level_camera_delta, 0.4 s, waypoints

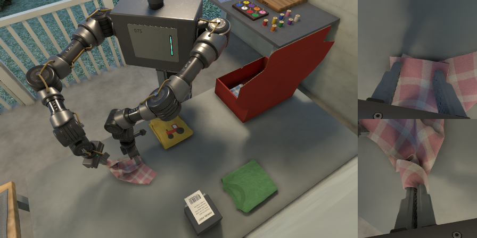R -397 905 401, 12 99 6, -11 8 -99, 3. L -265 976 451, 8 99 -15, 47 -17 -87, 45. Base. Camera 1777, -4 82 58, 100 5 0

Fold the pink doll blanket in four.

R500500500500500500503 L500503500 B500500500
